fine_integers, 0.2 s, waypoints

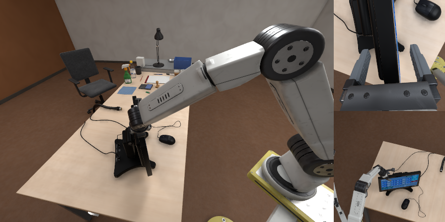R 558 311 292, 51 -16 -85, -31 -95 -1, 63. Camera 180 431 708, 64 -44 -63, -57 -82 0
55819,31071,29247,29094,-4701,8439,6300

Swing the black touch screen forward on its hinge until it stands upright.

55815,31130,30369,29176,-4742,8394,6789
